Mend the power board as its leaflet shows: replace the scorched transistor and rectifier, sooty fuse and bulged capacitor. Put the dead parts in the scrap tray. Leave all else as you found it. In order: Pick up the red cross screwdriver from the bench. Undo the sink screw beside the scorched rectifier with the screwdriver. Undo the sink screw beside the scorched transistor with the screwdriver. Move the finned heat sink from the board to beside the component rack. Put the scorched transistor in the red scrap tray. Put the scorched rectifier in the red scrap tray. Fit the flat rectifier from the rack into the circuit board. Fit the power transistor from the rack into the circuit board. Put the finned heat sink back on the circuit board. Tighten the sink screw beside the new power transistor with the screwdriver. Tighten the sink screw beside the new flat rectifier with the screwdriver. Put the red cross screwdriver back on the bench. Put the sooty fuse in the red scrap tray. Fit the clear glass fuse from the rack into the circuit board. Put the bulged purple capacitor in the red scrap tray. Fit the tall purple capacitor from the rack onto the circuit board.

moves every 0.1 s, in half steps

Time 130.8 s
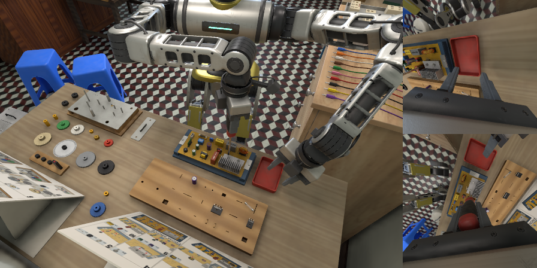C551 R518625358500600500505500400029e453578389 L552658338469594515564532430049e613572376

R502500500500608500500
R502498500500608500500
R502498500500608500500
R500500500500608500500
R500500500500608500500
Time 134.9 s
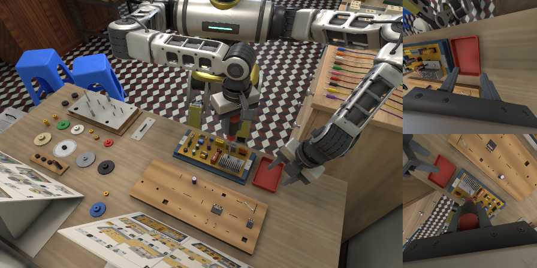C551 R518628358500600500412500452029e453577389 L552658339469594515564532430049e613572376

R500506500500392500500
R500506500500392500500
R498506498500394498500
R500506498500394498500
R500506498500394500500
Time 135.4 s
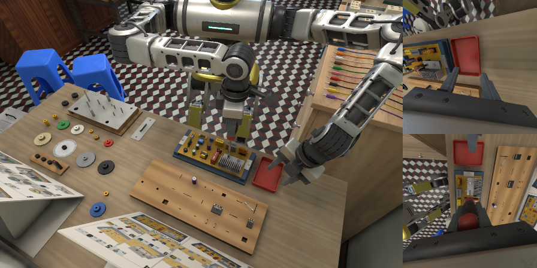C551 R518628358500600500492500400029e452580389 L552658339469594515564532430049e613572376

R502506498500392500500
R500506498500392500500
R500506498500394500500
R500506498500394498500
R500506498500394500500
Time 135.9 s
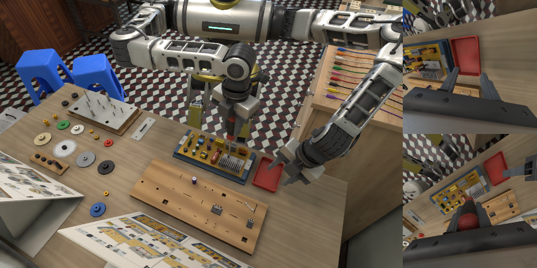C551 R518628358500600500579500439029e453582388 L552658339469594515564532430049e613572376

R500506498500392500500
R500506498500392500500
R500506500500394500500
R500506500500394500500
R500506498500394500500
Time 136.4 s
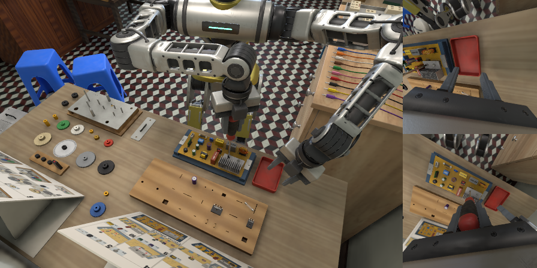C551 R518628358500600500595500532029e453583388 L552658339469594515564532430049e613572376

R500506498500404500500
R500506500500420500500
R500506500500452500500
R500506500500482500500
hold
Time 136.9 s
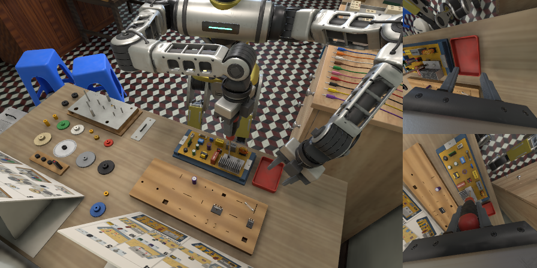C551 R518628358500600500562500578029e453584388 L552658339469594515564532430049e613572376

hold
R500502500
R500496500
R500494500
R500492500500506500500
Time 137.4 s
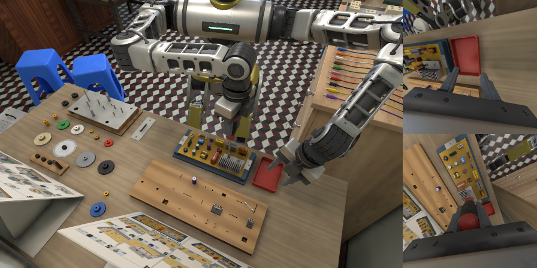C551 R518628358500600500562500579029e453584388 L552658338469594515564532430049e613572376

R500494500500534500500
R500498500500566500500
R498500500500590500500
R498500500500602500500
R500500500500608500500
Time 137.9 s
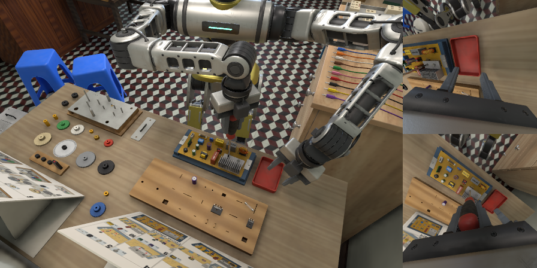C551 R518627358500600500596500527029e453582388 L552658338469594515564532430049e613572376

R500500500500610500500
R500500500500610500500
R500500500500610500500
R500498502500608500500
R500498502500608500500
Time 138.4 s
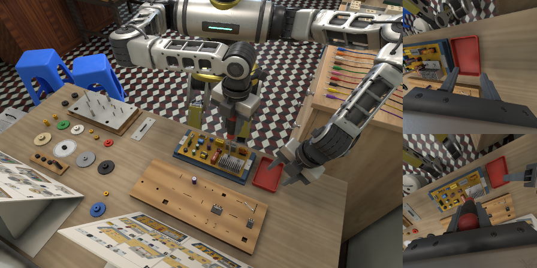C551 R518627358500600501573500432029e453581388 L552658338469594515564532430049e613572376

R500500500498610500500
R502500500500610500500
R502500502500610500500
R502498500500610500500
R500498500500608500500
